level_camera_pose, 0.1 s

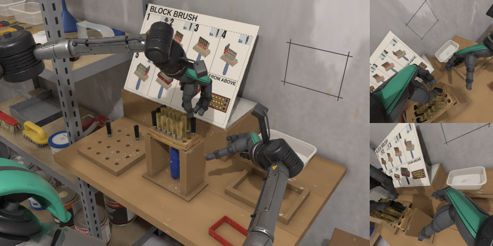R 86 545 756, -79 47 39, 52 17 84, 96, tips 15 -12 123, 21 106 124, 4 106 125, -13 107 122, -28 104 102. L 19 453 783, -7 100 3, -72 -3 -69, 11, tips 15 -34 125, 24 -61 125, 6 -60 125, -10 -42 60, -22 -40 54. Base. Camera 692, -1 53 85, 100 1 0
R522636439421547539552517584096t500500500i500500500m500500500r500500500l500500500 L505613446493600503428497431011t500500500i500500500m500500500r500500500l500500500 B500500500

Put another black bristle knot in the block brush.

L505613446493600503428497431012t500501500i500501500r500500504l500500503
